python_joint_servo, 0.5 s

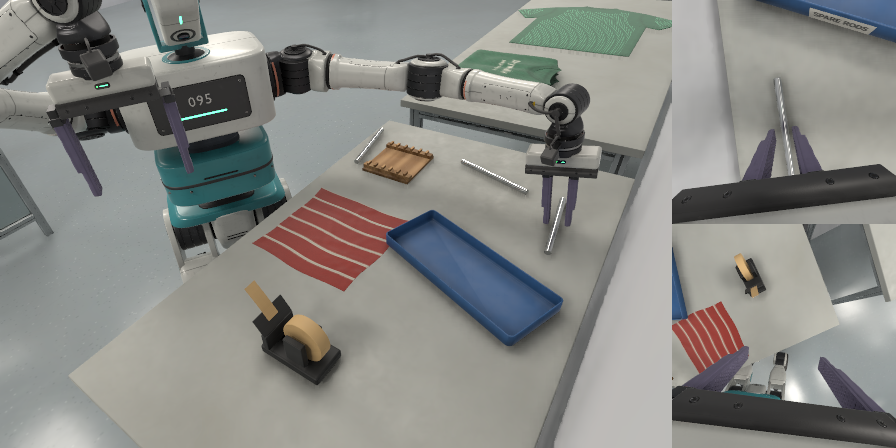R joints 121 25 -80 82 -63 115 -114, 424 -120 306, 0 0 -100, 0 -100 0, 128. L joints 86 56 -77 33 -102 84 -73, 535 652 26, 12 10 -99, -76 -64 -16, 30. Torso joints 305. Base. Camera 1087 -17 659, -74 23 -63, 35 93 -8
right.servo_j([2.103, 0.444, -1.393, 1.439, -1.105, 2.008, -1.996])
right.gripper.move(0.128)
left.servo_j([1.493, 0.982, -1.346, 0.581, -1.777, 1.473, -1.280])
left.gripper.move(0.030)
torso.move(0.305)
base.move(0.000, 0.000, 0.000)

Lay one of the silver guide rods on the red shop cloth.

right.servo_j([2.103, 0.442, -1.394, 1.438, -1.106, 2.008, -1.997])
left.servo_j([1.473, 0.963, -1.340, 0.533, -1.765, 1.444, -1.308])
left.gripper.move(0.025)
